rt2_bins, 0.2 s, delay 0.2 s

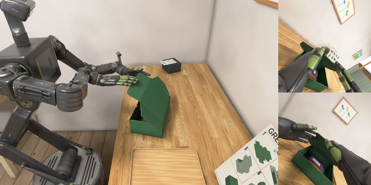R 494 -32 972, 52 0 -85, 85 0 52, 29, tips 55 104 74, 27 143 96, 4 153 102, -18 145 97, -40 123 84. L 537 36 1004, -1 -100 0, -100 1 1, 29, tips 55 -104 75, 30 -145 95, 2 -150 106, -18 -145 97, -40 -123 85. Base. Camera 626 -921 1543, -5 84 -55, 100 3 -5

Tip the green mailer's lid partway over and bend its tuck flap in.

0 128 128 124 128 125 127 179 128 128 128 128 127 129 128 128 128 128 128 128 128 129 128 128 128 128 128 128 128 178 128 128 128 128 128 128 129 128 127 128 128 128 128 128 128 128 128 128
